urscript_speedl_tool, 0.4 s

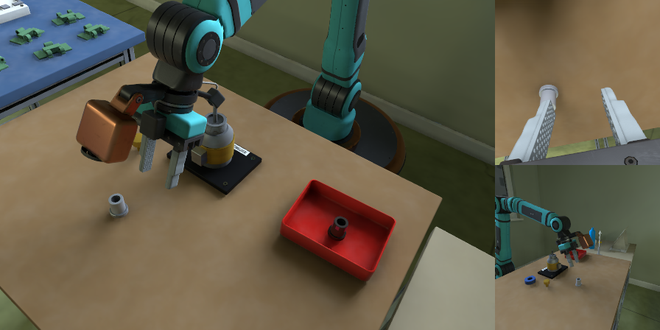R -115 469 427, -21 93 -30, 81 -1 -59, 50. Camera 563, 5 72 69, 100 -7 0

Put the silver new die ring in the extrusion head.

speedl(in_tool([-0.049, -0.079, 0.059, 0.04, -0.03, 0.09]), a=5)
rq_move(139)
